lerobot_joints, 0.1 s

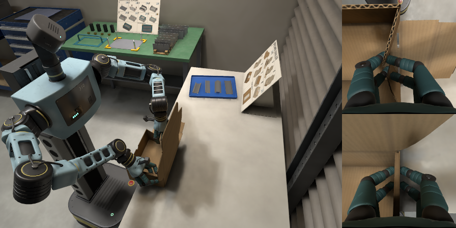R joints 99 36 -123 121 -145 61 9, 503 -96 843, 64 9 -76, 14 -99 0, 6, tips 19 -13 129, 19 9 129, -19 8 128, -19 -17 129. L joints 58 41 -67 109 -112 98 157, 433 143 837, -1 0 -100, -10 100 0, 0, tips 19 -17 115, 19 -31 134, -19 -26 134, -19 -11 113. Torso joints 645. Base. Camera 816 -522 1687, -33 66 -67, 92 40 -6
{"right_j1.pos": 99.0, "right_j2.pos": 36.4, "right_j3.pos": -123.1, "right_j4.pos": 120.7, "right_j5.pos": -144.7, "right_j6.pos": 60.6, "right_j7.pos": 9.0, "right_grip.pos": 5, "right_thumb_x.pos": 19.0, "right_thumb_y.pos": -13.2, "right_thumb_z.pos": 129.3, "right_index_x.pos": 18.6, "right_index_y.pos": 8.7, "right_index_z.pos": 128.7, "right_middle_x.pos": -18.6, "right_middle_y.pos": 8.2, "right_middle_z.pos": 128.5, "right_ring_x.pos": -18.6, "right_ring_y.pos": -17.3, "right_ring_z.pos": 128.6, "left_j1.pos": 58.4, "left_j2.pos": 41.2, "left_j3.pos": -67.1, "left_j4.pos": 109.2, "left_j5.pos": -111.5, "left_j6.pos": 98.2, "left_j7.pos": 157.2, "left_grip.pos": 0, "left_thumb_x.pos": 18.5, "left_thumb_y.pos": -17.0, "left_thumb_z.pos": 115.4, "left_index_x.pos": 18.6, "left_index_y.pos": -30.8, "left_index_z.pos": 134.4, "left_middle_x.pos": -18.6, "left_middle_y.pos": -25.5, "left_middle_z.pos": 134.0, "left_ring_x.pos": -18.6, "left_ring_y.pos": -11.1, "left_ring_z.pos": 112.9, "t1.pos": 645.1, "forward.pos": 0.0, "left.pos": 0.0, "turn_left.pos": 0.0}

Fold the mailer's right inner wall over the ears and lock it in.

{"right_j1.pos": 98.2, "right_j2.pos": 36.0, "right_j3.pos": -123.3, "right_j4.pos": 120.0, "right_j5.pos": -145.3, "right_j6.pos": 60.3, "right_j7.pos": 9.4, "right_grip.pos": 0, "right_thumb_x.pos": 18.8, "right_thumb_y.pos": -10.6, "right_thumb_z.pos": 128.5, "right_index_x.pos": 18.6, "right_index_y.pos": 6.0, "right_index_z.pos": 127.7, "right_middle_x.pos": -18.6, "right_middle_y.pos": 4.9, "right_middle_z.pos": 127.4, "right_ring_x.pos": -18.6, "right_ring_y.pos": -17.6, "right_ring_z.pos": 128.6, "left_j1.pos": 58.7, "left_j2.pos": 40.7, "left_j3.pos": -67.6, "left_j4.pos": 108.6, "left_j5.pos": -111.8, "left_j6.pos": 99.0, "left_j7.pos": 157.2, "left_grip.pos": 0, "left_thumb_x.pos": 18.9, "left_thumb_y.pos": -26.4, "left_thumb_z.pos": 105.6, "left_index_x.pos": 18.6, "left_index_y.pos": -6.9, "left_index_z.pos": 129.6, "left_middle_x.pos": -18.6, "left_middle_y.pos": -5.9, "left_middle_z.pos": 129.1, "left_ring_x.pos": -18.6, "left_ring_y.pos": -20.6, "left_ring_z.pos": 104.1, "t1.pos": 644.7, "forward.pos": 0.0, "left.pos": 0.0, "turn_left.pos": 0.0}
